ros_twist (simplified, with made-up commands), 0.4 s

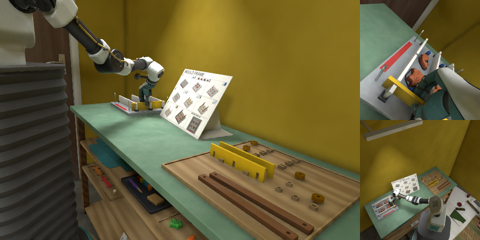R 633 -225 841, 5 -1 -100, 61 79 3, 16, tips 15 31 124, 24 61 125, 5 62 125, -10 42 58, -22 38 57. Base. Camera -614 -791 1126, 93 26 -27, 28 -96 5

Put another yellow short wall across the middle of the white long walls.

twist: {linear: {x: 0.001, y: 0.000, z: 0.050}, angular: {x: 0.00, y: 0.00, z: 0.00}}
gripper: {position: 0.017}
thumb: {thumb_x: 0.000, thumb_y: 0.004, thumb_z: 0.000}
index: {index_x: 0.000, index_y: 0.000, index_z: 0.000}
middle: {middle_x: 0.003, middle_y: -0.001, middle_z: -0.001}
ring: {ring_x: 0.000, ring_y: -0.009, ring_z: 0.009}
little: {little_x: 0.002, little_y: 0.003, little_z: 0.006}
cmd_vel: {linear: {x: 0.000, y: 0.000}, angular: {z: 0.000}}
